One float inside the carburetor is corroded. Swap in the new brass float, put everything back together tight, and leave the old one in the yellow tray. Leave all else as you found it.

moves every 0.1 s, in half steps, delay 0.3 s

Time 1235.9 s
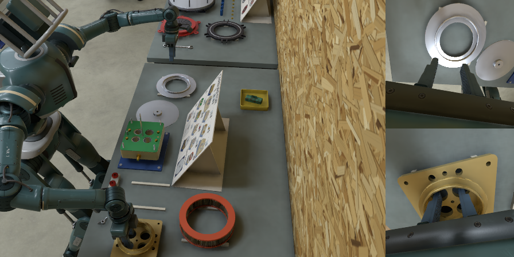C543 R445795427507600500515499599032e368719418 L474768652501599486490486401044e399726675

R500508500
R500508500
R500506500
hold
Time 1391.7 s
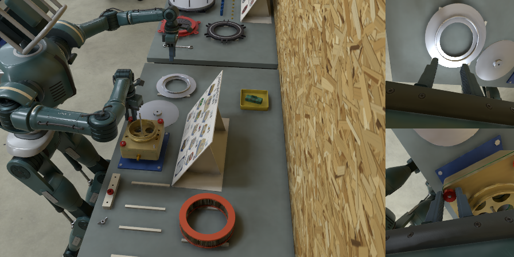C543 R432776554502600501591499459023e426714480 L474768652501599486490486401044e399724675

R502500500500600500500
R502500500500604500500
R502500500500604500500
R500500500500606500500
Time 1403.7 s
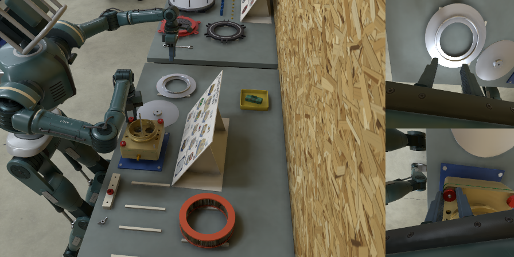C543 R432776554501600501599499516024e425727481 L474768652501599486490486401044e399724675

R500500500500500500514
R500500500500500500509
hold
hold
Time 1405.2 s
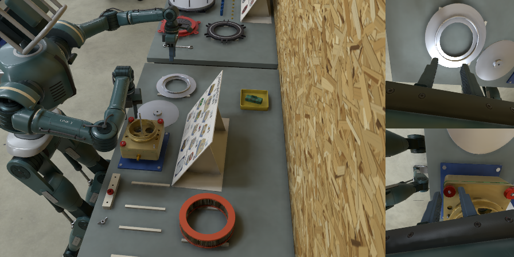C543 R432772554501600501599499512032e425725481 L474768652501599486490486401044e399724675

R493488475500474500500
R490490467500466500500
R490492463500464500500
R488494463500464500500
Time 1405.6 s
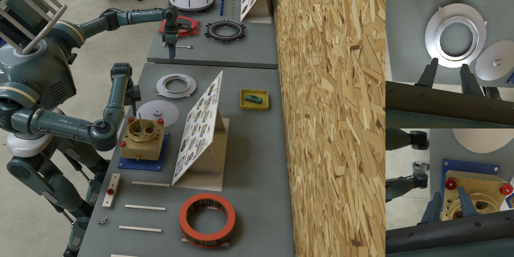C543 R431767551501600501597499525032e425723478 L474768652501599486490486401044e399724675

R488494463500462500500
R490492463500462500500
R490492463500462502500e489474461
R488494463498462502500
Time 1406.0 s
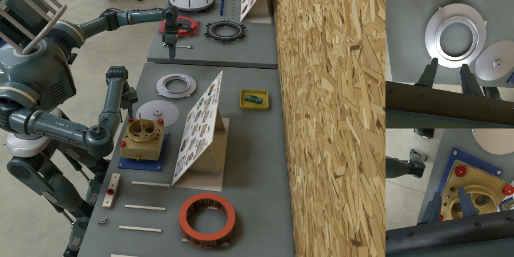C543 R429766544501600502588498548032e424722471 L474768652501599486490486401044e399724675

R490494463498464500500
R490496463500464500500
R489498461500462500500
R491502461500462500500
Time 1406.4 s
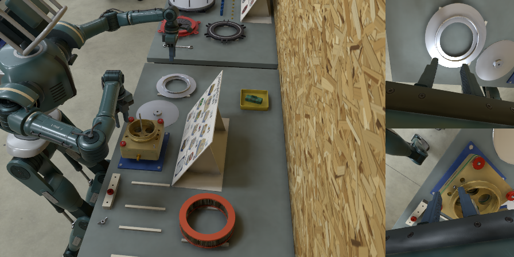C543 R427764535500600501570499571032e421718463 L474768652501599486490486401044e399725675

R494504462500462500500
R496506462500464500500
R496506462500464500500
R496508462500462500500
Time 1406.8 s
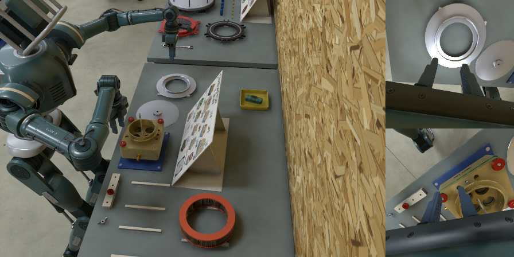C543 R425764527500600502547498588032e417718454 L474768652501599486490486401044e399725675

R496508462498462500500
R496508462498462500500
R498508462500464500500
R498508462500464500500e468494465
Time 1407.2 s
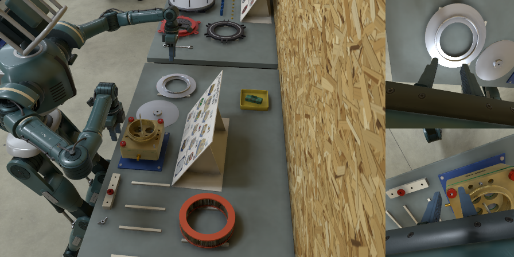C543 R424766519500600502519498598032e411719446 L474768652501599486490486401044e399725675

R496506462500462500500
R496506462500462500500
R496508462500464500500
R496508462500464500500
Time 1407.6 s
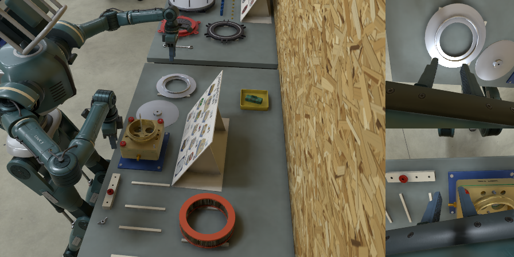C543 R424767511499600501491499600032e404718439 L474767652501599486490486401044e399724675

R496510462498462500500
R498514464498462500500
R498516466500464500500
R498518468500464500500
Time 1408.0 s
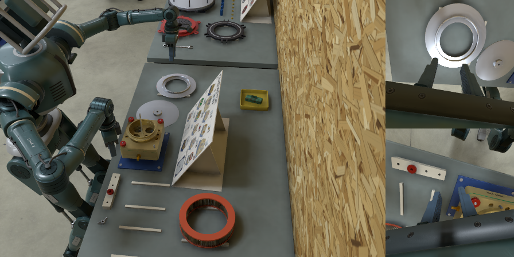C543 R423769502499600501463499593032e397718432 L474768652501599486490486401044e399724675

R496520468500464500500
R499522470500464500500
R499522470500464500500
R498520468500464500500
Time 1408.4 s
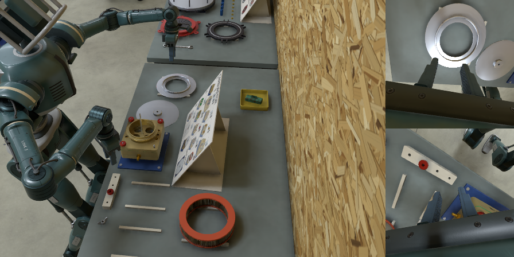C543 R422773495499600500438499579032e389719427 L474768652501599486490486401044e399724675

R498520468500464500500
R499520470500464500500
R499522470500464500500
R498522468500464500500
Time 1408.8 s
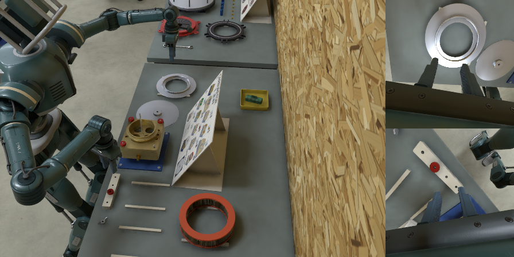C543 R421777488498600500419499559032e382719424 L474768652501599486490486401044e399724675

R498520468500464500500
R497520470500466500500
R497520476500472500500
R498520482498480500500
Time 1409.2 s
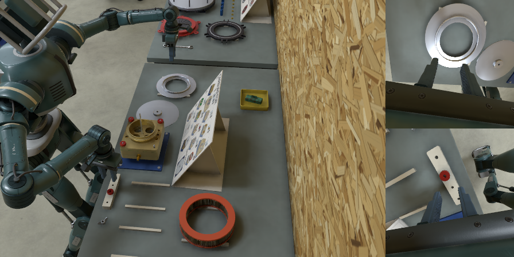C543 R421782482498600500406498534032e376720421 L474768652501599486490486401044e399724675

R499520490500488500500
R502520496
R502516498
R500512502
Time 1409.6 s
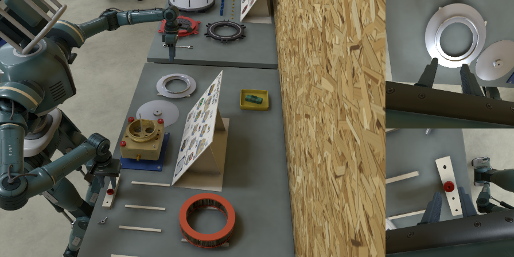C543 R420787477498600499401498515032e372720420 L474768652501599486490486401044e399724675

hold
R500504500
hold
hold
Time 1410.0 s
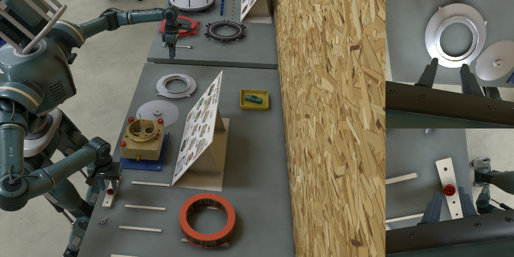C543 R420790477498600500401498514032e371721420 L474768652501599486490486401044e399724675

hold
R500502500
R500504500
R500510500
R500514502
R500514502
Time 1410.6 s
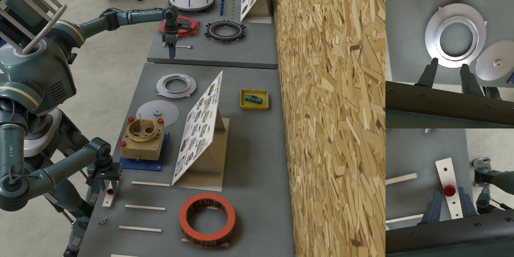C543 R420791477498600499401499514032e371721420 L474768652501599486490486401044e399724675

R500514500
R500512500
R500510500
hold
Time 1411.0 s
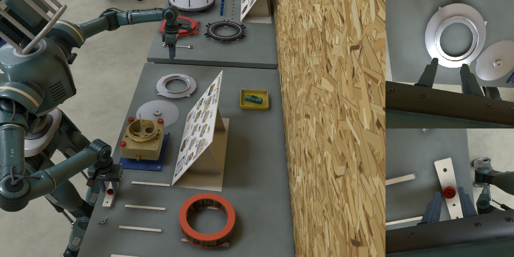C543 R420793477498600499401498514032e372722420 L474768652501599486490486401044e399724675

R500502500
R500502500500500500467
hold
hold
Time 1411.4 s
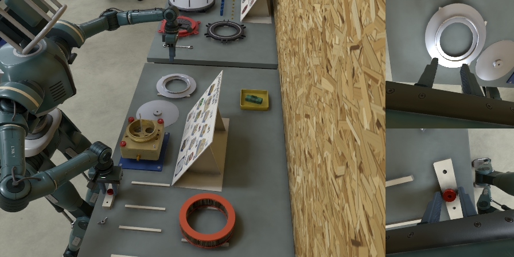C543 R420795477498600499401498514032e372723420 L474768652501599486490486401044e399724675

hold
hold
hold
R500496500
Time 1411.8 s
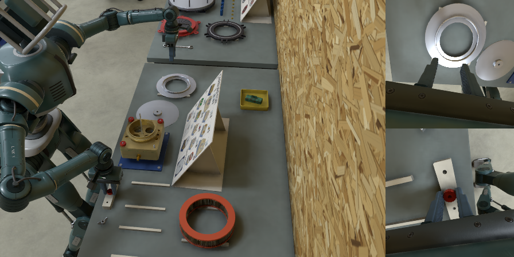C543 R420796477498600499401498514023e372723420 L474768652501599486490486401044e399724675

R500492500
R500486500
R500482500
R502478500500496500500
R504474504500492500500
R507474509500484500500
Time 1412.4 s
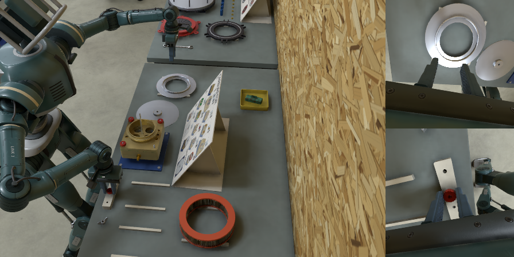C543 R420794477498600500401498514023e372722420 L474768652501599486490486401044e399724675

R512476513498476500500
R514478515500472500500
R516480516500468500500
R516480518500466500500
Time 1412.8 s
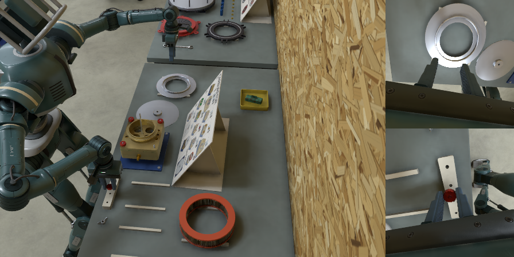C543 R421788478499600499400499508023e373721420 L474768652501599486490486401044e399724675

R516478520500466500500
R518478518500466500500
R516478516500466500500
R516478518500466500500
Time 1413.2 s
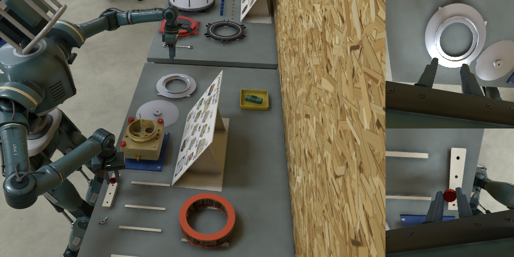C543 R424784481499600499401499484023e378721422 L474768652501599486490486401044e399724675

R516478518500466500500
R516480518500466500500
R518480516500466500500
R516478516500466500500
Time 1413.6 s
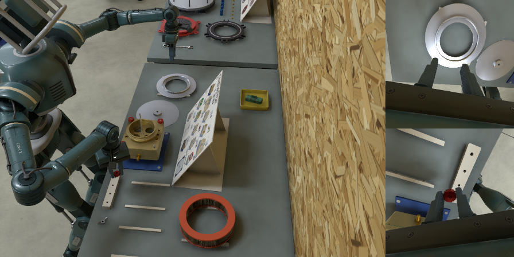C543 R428779485499600498409499458023e383720424 L474768652501599486490486401044e399724675

R516478518500466500500e523486511
R518480518500466500500
R518484520500464500500
R519488522500464500500
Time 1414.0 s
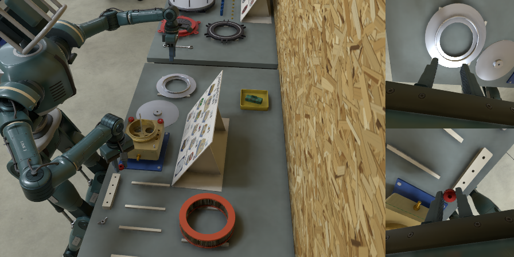C543 R431774489500600498423499436023e389719427 L474768652501599486490486401044e399724675

R523488522500464500500
R525490523500464500500
R525492523500464500500
R525492525500462500500
